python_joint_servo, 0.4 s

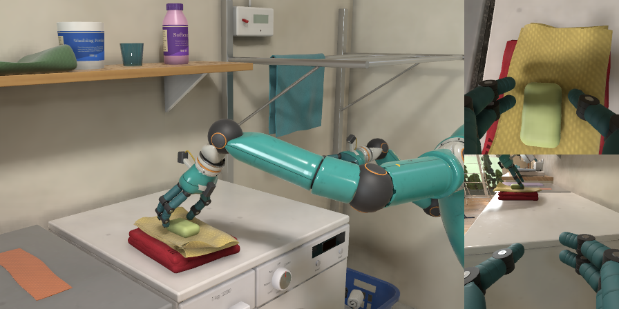R joints 64 15 -21 116 60 -60 68, 472 150 922, 20 96 -17, 98 -19 8, 39, tips 0 -28 145, 12 28 146, -12 28 147. L joints -2 92 51 67 -91 75 -116, 469 737 929, 53 13 -84, 0 -99 -15, 60, tips 0 39 146, 12 -37 147, -12 -38 147. Torso joints 333. Camera -362 1394 1317, 69 -69 -23, -71 -71 0
right.servo_j([1.116, 0.254, -0.363, 2.026, 1.048, -1.049, 1.179])
right.gripper.move(0.039)
right.move_thumb(0.000, -0.028, 0.145)
right.move_index(0.012, 0.028, 0.146)
right.move_middle(-0.012, 0.028, 0.147)
left.servo_j([-0.032, 1.598, 0.897, 1.163, -1.584, 1.316, -2.023])
left.gripper.move(0.060)
left.move_thumb(0.000, 0.039, 0.146)
left.move_index(0.012, -0.037, 0.147)
left.move_middle(-0.012, -0.038, 0.147)
torso.move(0.333)

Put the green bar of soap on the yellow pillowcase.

right.move_thumb(0.000, -0.029, 0.145)
right.move_index(0.012, 0.027, 0.146)
right.move_middle(-0.012, 0.027, 0.146)
left.servo_j([0.001, 1.695, 0.871, 1.052, -1.530, 1.348, -2.054])
left.move_thumb(0.000, 0.040, 0.146)
left.move_index(0.012, -0.038, 0.147)
